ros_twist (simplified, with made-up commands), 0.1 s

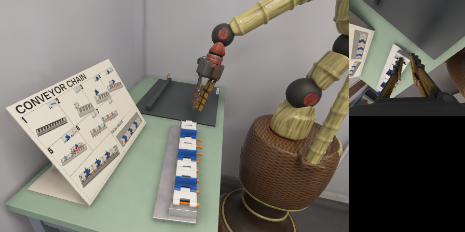R 436 173 109, 17 25 -95, -68 -67 -30, 22. Camera 310 915 485, 24 -83 -51, -95 -32 6

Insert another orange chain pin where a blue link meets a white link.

twist: {linear: {x: 0.137, y: -0.230, z: 0.015}, angular: {x: 0.86, y: 0.22, z: -1.45}}
gripper: {position: 0.022}
